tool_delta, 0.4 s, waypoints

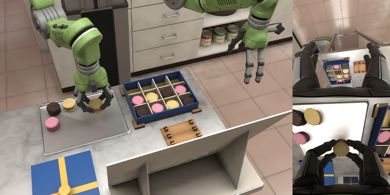R -153 666 568, 0 100 -1, 95 0 32, 22, tips 19 -19 146, 18 20 145, -18 19 146, -18 -19 146. L 323 595 684, 0 100 0, 16 0 -99, 126, tips 19 73 147, 18 -74 146, -18 -74 146, -18 74 146. Base. Camera 1630, 1 75 67, 100 -1 0

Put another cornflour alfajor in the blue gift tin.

R542589503499500500486t499514495i500479492m500479492r500522491 L500500500i500500500m500500500r500500500 B500500500
